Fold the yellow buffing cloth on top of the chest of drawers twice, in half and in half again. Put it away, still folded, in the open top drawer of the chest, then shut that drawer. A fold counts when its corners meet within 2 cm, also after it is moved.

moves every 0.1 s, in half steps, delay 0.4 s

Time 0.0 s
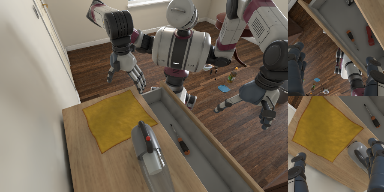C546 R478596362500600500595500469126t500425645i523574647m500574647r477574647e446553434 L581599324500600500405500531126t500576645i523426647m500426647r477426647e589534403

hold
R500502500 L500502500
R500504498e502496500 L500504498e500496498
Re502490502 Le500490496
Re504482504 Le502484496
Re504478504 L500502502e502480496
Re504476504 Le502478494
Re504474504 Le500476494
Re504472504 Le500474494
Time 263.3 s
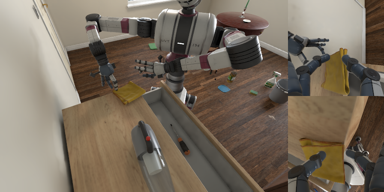C546 R451645410526592470439540569042t500469645i523598633m500529646r477602629e415588504 L496636430412542521547584527024t500522645i523399631m500480647r477399631e587564368

Rt500487503i500496502m500513503r500492506
Rt500475504i500487508m500526503r500482512
Rt500464501i500481512m500538500r500476515
Rt500468498i500481510r500480511
Rm500519496
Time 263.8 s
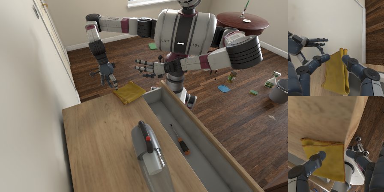C546 R451644410526592470439540569045t500468646i523599633m500530647r477602630e415588504 L496636430412542521547584527024t500522645i523399631m500480647r477399631e587564368

Rt500487496
hold
hold
R502504502498500498500t500506499i500491500m500492500r500491500
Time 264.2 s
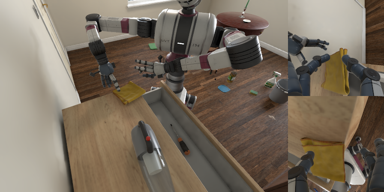C546 R451644410526592470439540569111t500437649i523581644m500565649r477580644e415588504 L496636430412542521547584527024t500522645i523399631m500480647r477399631e587564368

R502510504496500496500t500511499i500487500m500488500r500487500
R504516506492502494500t500511500i500489500m500488500r500488500
R504518506490502494500t500509500i500489500m500489500r500488500
R504520508490500492500t500507500i500495500m500496500r500495500
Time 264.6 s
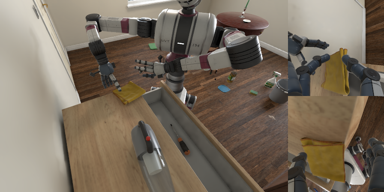C546 R451644410526592470439540569126t500426645i523574646m500573646r477575646e415588504 L496636430412542521547584527024t500522645i523399631m500480647r477399631e587564368

R504522510490500492500t500506500i500496500m500496500r500495500
R504524510490502490500t500505500i500501500m500501500r500499500
R504524510488502490500t500499500i500497500m500497500r500497500
R504524510488502490500t500499499
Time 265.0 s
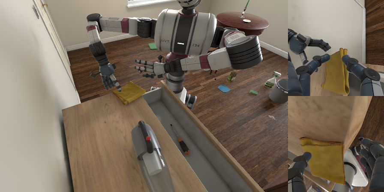C546 R452647410529589466441545567104t500437645i523560647m500559647r477559647e416589508 L496636430412542521547584527024t500522645i523399631m500480647r477399631e587564368

R503522512488502490500t500503499i500496500m500497500
R506522510488502490500t500505500i500498500r500497500
R506522508488500492500t500502500r500499500
R506518504490500492500t500503500i500498500m500498500r500497500
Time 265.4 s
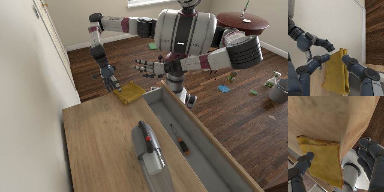C546 R453652412535584459445554564096t500443646i523557647m500556647r477555647e418591514 L496636430412542521547584527024t500522645i523399631m500480647r477399631e587564368

R506516500492502492500t500509500i500495500m500495500r500495500
R504512496492502494500t500501500i500499500m500499500r500499500
R504510496494502496500t500498500i500501500m500501500r500502500e498496498
R506510500496502498500e498494498
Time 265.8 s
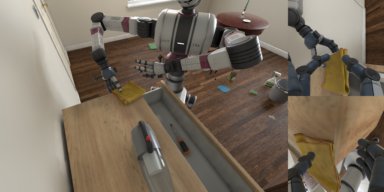C546 R454657414541577451450563559091t500445645i523553647m500554647r477553647e421592519 L496636430412542521547584527024t500522645i523399631m500480647r477399631e587564368

R508510502498502500500i500502500
R508506502500502500500
R508506502r500501500
R508508502498500498500
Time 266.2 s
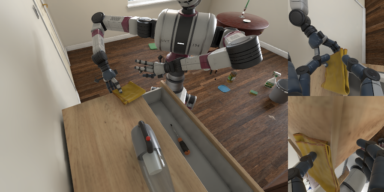C546 R455660414544572447454569556087t500447645i523552647m500552647r477551647e421592520 L496636430412542521547584527024t500522645i523399631m500480647r477399631e587564368

R504508502
R500506504496500496500
R496506508494500494500
R492506512490500494500
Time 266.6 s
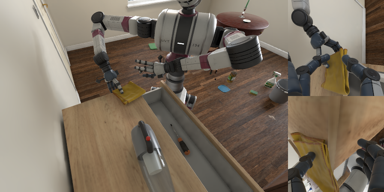C546 R457661414543572446455569556089t500446645i523553647m500552647r477552647e421592520 L496636430412542521547584527024t500522645i523399631m500480647r477399631e587564368

R489506514490500492500t500502500
R489506514490500492500
R489508514488500492500t500503500
R489508514488500492500
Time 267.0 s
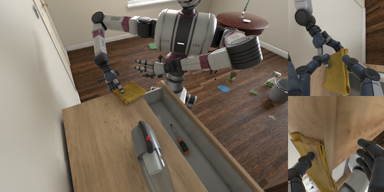C546 R457662415546569444457573554091t500444645i523553647m500552647r477553647e421592521 L496636430412542521547584527024t500522645i523399631m500480647r477399631e587564368

R494504510490500492500
R496498504490500492500
R500492498490500494500t500503500
R502488496490500492500
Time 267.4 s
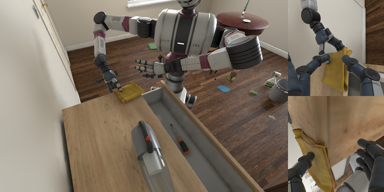C546 R455663418550561438462579548091t500444645i523553647m500552647r477553647e424594526 L496636430412542521547584528024t500522645i523399631m500480647r477399631e587564368

R504486496488500490500t500499500
R502490498t500499500
hold
hold
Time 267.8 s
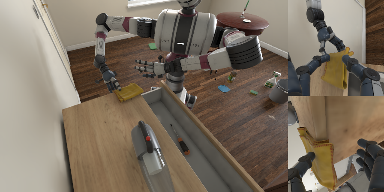C546 R454663419553552433467585541089t500446645i523553647m500552647r477553647e426598529 L496636430412542521547584528024t500522645i523399631m500480647r477399631e587564368

hold
hold
hold
hold
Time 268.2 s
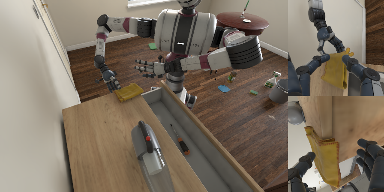C546 R455661418555547431470588537089t500446645i523553647m500552647r477553647e427599530 L496636430412542521547584527024t500522645i523399631m500480647r477399631e587564368

R500500500498502498500t500501500m500499500r500499500
R500498502490506492500t500505500i500495500m500495500r500495500
R500496506481510485500
R502496508475514483500m500495500r500495500
R504498508473514481500i500495500m500495500r500495500
R506500506471512481500t500502500i500495500m500495500r500495500
R508500504469510481500t500503500i500495500m500495500r500495500
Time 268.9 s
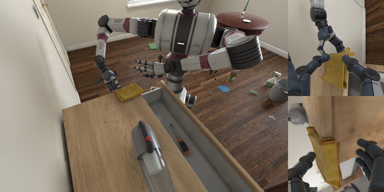C546 R455660418555542428475591533084t500448645i523551647m500550647r477550647e428601531 L496636430412542521547584528024t500522645i523399631m500480647r477399631e587564368

R508500502469510481500t500504500i500495500m500495500r500495500
R510502500471510483500t500504500i500495500m500495500r500495500
R508502500471508483500t500504500i500495500m500495500r500495500
R506504500471504483500t500504500i500495500m500495500r500495500e541558488
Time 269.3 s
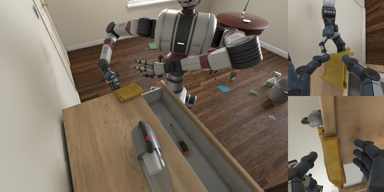C546 R455660420552518416490598515076t500450645i523545647m500544647r477545647e439615539 L496636430412542521547584527024t500522645i523399631m500480647r477399631e587564368

R506504500471502485500t500505500i500495500m500495500r500495500e521542481
R504502500475502487500t500505500i500495500m500495500r500495500e511532480
R500498500480500489500t500505500i500495500m500495500r500495500
R498494502486500491500t500505500i500495500m500495500r500495500e501512488
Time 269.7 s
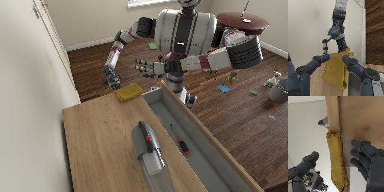C546 R457659420547489412505599490065t500455645i523539647m500538647r477538647e454635540 L496636430412542521547584527024t500522645i523399631m500480647r477399631e587564368

R498492502t500505500i500495500m500495500r500495500
R500490502t500505500i500495500m500495500r500495500e484486499
R500490502t500505500i500495500m500495500r500495500e482482503
R498490504t500505500i500495500m500495500r500495500e484482503
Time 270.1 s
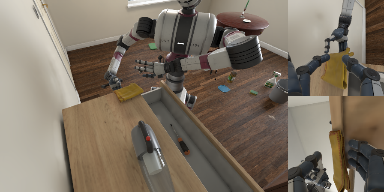C546 R458659420544471415514596475054t500460645i523533647m500532647r477532647e456640537 L496636430412542521547584527024t500522645i523399631m500480647r477399631e587564368

R498490504t500505500i500495500m500495500r500495500e484480503
R498488504502500502500t500505500i500499500m500499500r500499500e482476505
R498486506504500502500t500505500m500498499
R498486506504500502500t500505500i500497499
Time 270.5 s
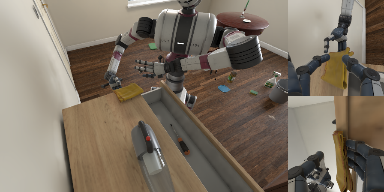C546 R457657421544471415514596474044t500466645i523528647m500528647r477528647e453637538 L496636430412542521547584528024t500522645i523399631m500480647r477399631e587564368

R498490506502500502500t500505500i500497499m500497499
R498498502504500502500t500505500
R498502500504500502500t500505500
R500504500504500502500t500505500
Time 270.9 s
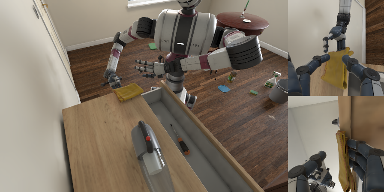C546 R457655421544473414513596476041t500470645i523530647m500529647r477527647e450633539 L496636430412542521547584528024t500522645i523399631m500480647r477399631e587564368

Rt500505500
R500506500t500505500
R500508500t500505500
R500508500t500505500
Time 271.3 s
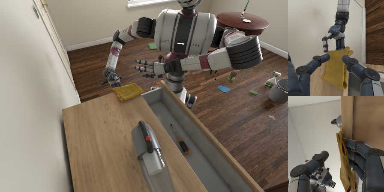C546 R457654422545477414511597479034t500477645i523529647m500528647r477527647e449630540 L496636430412542521547584528024t500522645i523399631m500480647r477399631e587564368

R500506500t500505500
R500506498t500505500
Rt500505500
R502502500t500505500
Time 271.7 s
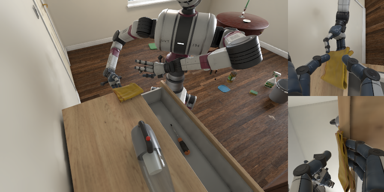C546 R457655422545477414511597480029t500481645i523529647m500528647r477527647e449631540 L496636430412542521547584528024t500522645i523399631m500480647r477399631e587564368

Rt500505500
Rt500505500
Rt500505500
Rt500505500
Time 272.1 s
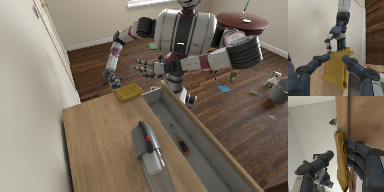C546 R457656422545477414511597480023t500487645i523529647m500528647r477527647e449631539 L496636430412542521547584527024t500522645i523399631m500480647r477399631e587564368

Rt500505500
Rt500505500
Rt500503498i500497499m500497499r500497499
Rt500508496i500493499m500493499r500493499
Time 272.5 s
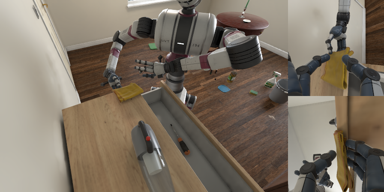C546 R457657422545477414511597480018t500492645i523529647m500528647r477527647e449631539 L496636430412542521547584527024t500522645i523399631m500480647r477399631e587564368

Rt500513492i500490498m500490498r500490498
Rt500515491i500490498m500490498r500490498
Rt500512493i500492498m500492498r500492498
Rm500491498
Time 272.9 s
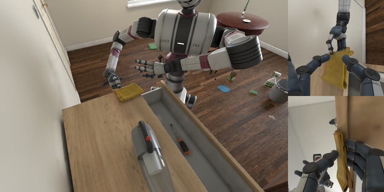C546 R457657422545477414511597480009t500498644i523526646m500525646r477524646e449631539 L496636430412542521547584527024t500522645i523399631m500480647r477399631e587564368

Rt500509495i500496499r500496499
Rm500489497
Rt500509495
hold
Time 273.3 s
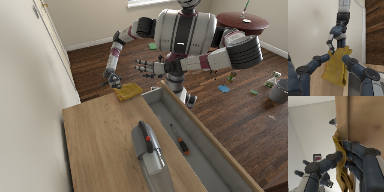C546 R457657422545477414511597480000t500505640i523517644m500523646r477515645e449631539 L496636430412542521547584527024t500522645i523399631m500480647r477399631e587564368

Rr500498499
Rt500509495i500498500m500488497
R500490498508498504500 L508500490502500498500
R500470496522498511500 L521500475508500496500
R502454494531496517500m500487497r500498500 L538498456514500495500
R506448492535496519500 L555498438518502491500
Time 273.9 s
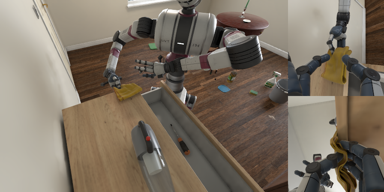C546 R457657422545477414511597480000t500507640i523515644m500524647r477513644e449631539 L496636430412542521547584527024t500522645i523399631m500480647r477399631e587564368

R508444488535494521500 L563498427522502489500
R511442484537492524500 L567500423524502489500
R515444481537490524500i500498499r500498499 L567502427524498489500
R519442477537488526500e467408469 L565502433522494491500
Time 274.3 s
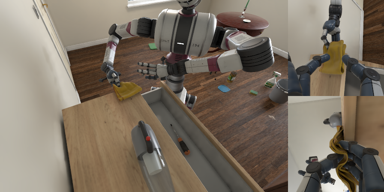C546 R457650421548496412502600497000t500507640i523514644m500525647r477513644e443619541 L502636423413543524549580533024t500522645i523399631m500480647r477399631e597565365

R521440475539486526500m500486496e470424459 L563502437518490491500
R523438473539484528500e466438447 L567504437518484489500
R529440471539478530500i500499500e459466432 L571508437520478489500
R533438469535472533500 L575508435520476489500
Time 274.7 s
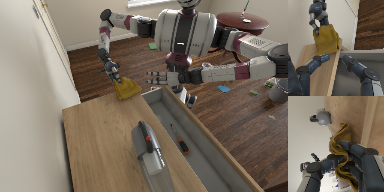C546 R461638417552533421481594527000t500507640i523513644m500525647r477512644e431589537 L518636406417545532555568549024t500522645i523399631m500480647r477399631e632571364

R535438467532468537500 L577508435522476489500
R539440470530466537500 L577508435522476489500
R545446474529462535500 L577510435522476489500
R549454482523456533500 L577510435520476489500
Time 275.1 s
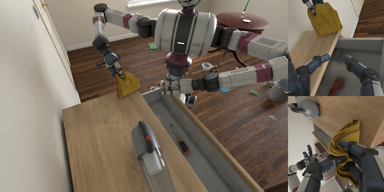C546 R466627413553561441459579545000t500508640i523513644m500525647r477512644e425580527 L531637394416547527552557563024t500522645i523399631m500480647r477399631e647572368

R551464488517452527500 L577512435520474489500
R552476498509446518500e505492382 L581516441522472489500
R552484504503440514500e510486406 L582520445520468491500
R552488508500438510500e516492415 L584524451518464493500
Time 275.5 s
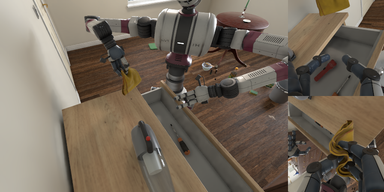C546 R475616407545584470429554545000t500508640i523513644m500525647r477512644e414587498 L547639380415549520543541580024t500522645i523399631m500480647r477399631e664572378

R554492508500438510500e520500413 L584530455516460495500
R554494508502438510500e528496407 L584534457516458497500
R552494508502438510500e532486413 L586536458518458497500
R550496508500440510500e533476423 L586538458518458497500
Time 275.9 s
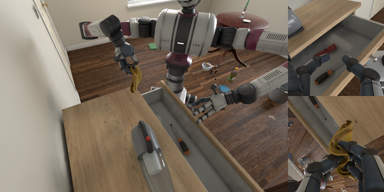C546 R486611408540591492410541513000t500508640i523513644m500525647r477512644e414587471 L565643367415552509526525593024t500522645i523399631m500480647r477399631e675571388

R548498506500440508500e535474429 L580542459516458497500
R546502506502440504500e535474437 L568556459514458497500
R542504504502444500500e532480447 L554564462512460497500
R532506501502454498500e528486459 L531560473508472498500
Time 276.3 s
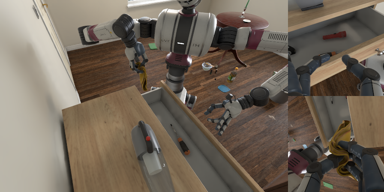C546 R498610410531595511412533466000t500508640i523513644m500525647r477512644e421584448 L585651356417554488493510599024t500522645i523399631m500480647r477399631e687576403

R524504501500464498500e523484471 L511550480502482500500
R520504503500468498500e519482479 L505546484502486500500
R524506503502464498500e523482475 L505544486502486500500
R530508501502454498500e533480465 L504544488502486500500
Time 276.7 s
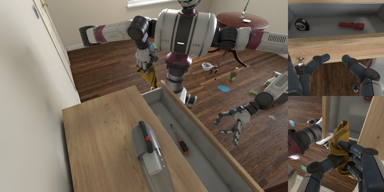C546 R507610411522595523432532434000t500508640i523513644m500525647r477512644e428580436 L596663348423557472467501594024t500522645i523399631m500480647r477399631e690583407

R534512499502446498500r500498500e542470462 L502538492502488500500
R534516499502442498500e546474458 L502520496
R532522497502442498500e546476460 L500506498
R530530495502440498500e550480460
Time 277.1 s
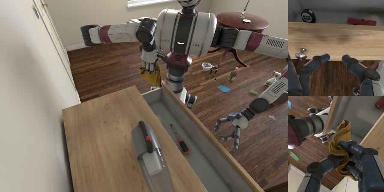C546 R511612412517594528449533420000t500508640i523513644m500525647r477512644e432577432 L597671345425557466458500591024t500522645i523399631m500480647r477399631e689588405

R526534491504440498500e552480462
R520536491504446500500e547482468
R514532493502458500500e539482476
R506518496502476500500e520486489
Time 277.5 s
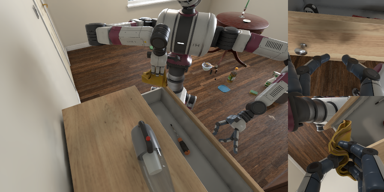C546 R518616411504594535488535407000t500508640i523513644m500525647r477511644e441571423 L598675344427557463455500589024t500522645i523399631m500480647r477399631e689592405

hold
hold
hold
hold
